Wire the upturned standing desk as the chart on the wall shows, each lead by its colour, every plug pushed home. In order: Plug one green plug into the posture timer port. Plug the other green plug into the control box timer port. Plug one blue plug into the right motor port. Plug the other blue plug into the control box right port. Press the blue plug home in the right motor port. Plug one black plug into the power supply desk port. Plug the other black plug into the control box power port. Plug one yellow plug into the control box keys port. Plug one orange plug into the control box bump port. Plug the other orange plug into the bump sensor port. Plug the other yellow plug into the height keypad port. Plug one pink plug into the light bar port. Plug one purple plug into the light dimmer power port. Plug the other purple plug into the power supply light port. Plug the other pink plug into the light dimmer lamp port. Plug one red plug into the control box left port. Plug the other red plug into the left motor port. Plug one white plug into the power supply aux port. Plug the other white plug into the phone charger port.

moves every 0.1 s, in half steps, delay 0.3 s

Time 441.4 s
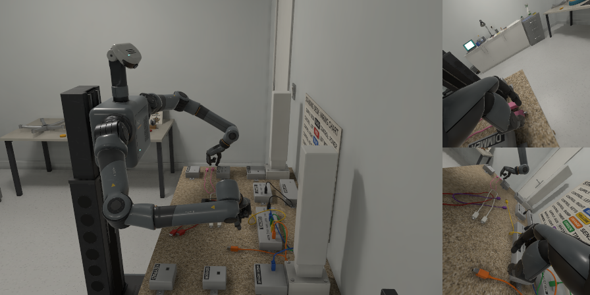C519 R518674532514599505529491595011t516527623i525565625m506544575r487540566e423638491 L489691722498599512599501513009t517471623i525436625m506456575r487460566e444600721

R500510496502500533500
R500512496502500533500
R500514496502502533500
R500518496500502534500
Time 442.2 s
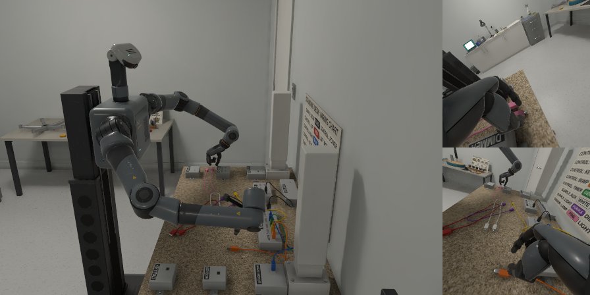C519 R516678529464593509532504595011t516527623i525565625m506544575r487540566e443632496 L489691722498599512599501513009t517471623i525436625m506456575r487460566e444600721

R493554494
R497542497501500502500
R499522498500500500500
hold
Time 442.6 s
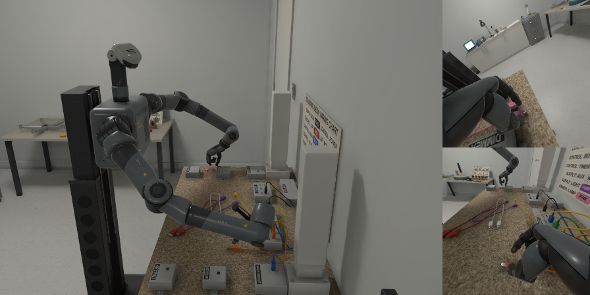C519 R515688528448585511532508595011t516527623i525565625m506544575r487540566e452631503 L489691722498599512599501513009t517471623i525436625m506456575r487460566e444600721

hold
hold
R500504500
R501510502
R501512502
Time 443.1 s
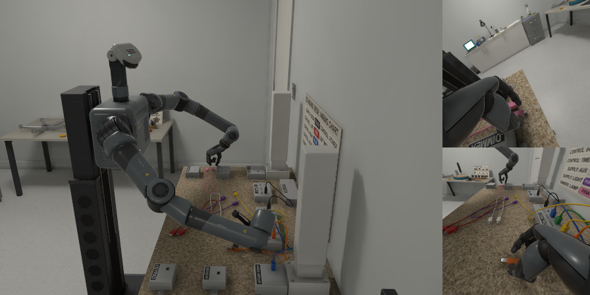C519 R515692527448585511532508595011t516527623i525565625m506544575r487540566e453632505 L489691722498599512599501513009t517471623i525436625m506456575r487460566e444600721

R500514500
R502514499
R503514501
R503512501
